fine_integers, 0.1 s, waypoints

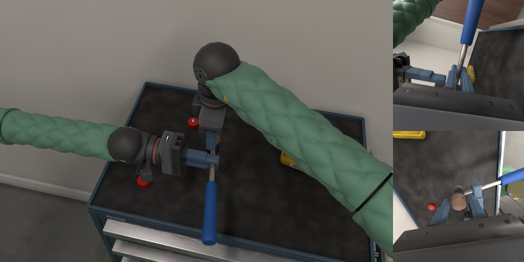R 682 -230 161, 0 0 -100, -98 -17 0, 46. L 637 -248 126, 14 -99 0, 0 0 -100, 10. Camera 177 -386 817, 59 23 -77, 36 -93 0
68196,-22976,16058,24043,-20189,74,4574,63719,-24788,12563,-1526,21477,-21525,1015

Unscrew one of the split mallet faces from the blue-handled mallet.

68192,-22925,16092,24032,-20165,-41,574,63710,-24740,12668,-1620,21464,-21608,0
